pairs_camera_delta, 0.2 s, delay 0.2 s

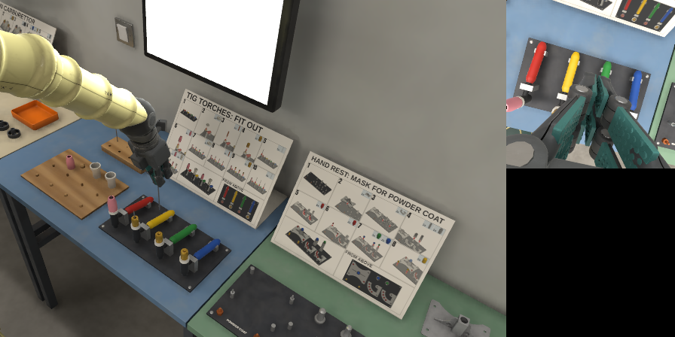R -238 19 1147, 8 56 82, 81 44 -38, 2. Base. Camera 1026, 10 -76 -64

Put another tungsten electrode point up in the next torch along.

position x=+15 y=+30 z=-33 rotation rx=-0.3 ry=+0.2 rz=-0.1 grip=-2 | base forward=+0 left=+0 turn_left=+0.0
